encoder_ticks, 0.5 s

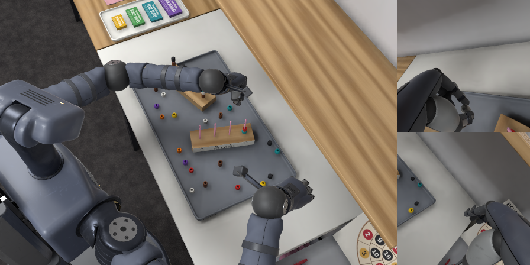R joints 70 92 -47 122 84 -78 31, 440 -401 252, 0 0 -100, 100 0 0, 96, tips 15 -12 123, 21 106 124, 4 106 125, -13 107 122, -28 104 102. L joints 73 4 -66 73 30 -88 80, 664 -47 130, 9 -17 -98, -95 -31 -3, 3, tips 15 -33 124, 16 -58 126, 6 -44 67, -10 -41 59, -21 -40 54. Torso joints 630. Camera -8 -575 1301, 35 38 -85, 73 -68 -1
2850,3090,1510,3432,3001,1164,2404,96,15,-12,123,21,106,124,4,106,125,-13,107,122,-28,104,102,2879,2090,1292,2878,2392,1052,2956,3,15,-33,124,16,-58,126,6,-44,67,-10,-41,59,-21,-40,54,630

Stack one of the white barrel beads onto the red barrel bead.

2849,3090,1509,3433,3000,1165,2405,96,15,-12,123,21,106,124,4,106,125,-13,107,122,-28,104,102,2898,2045,1282,2915,2413,1030,2946,0,16,-38,122,16,-52,124,6,-44,67,-11,-42,59,-21,-40,53,630
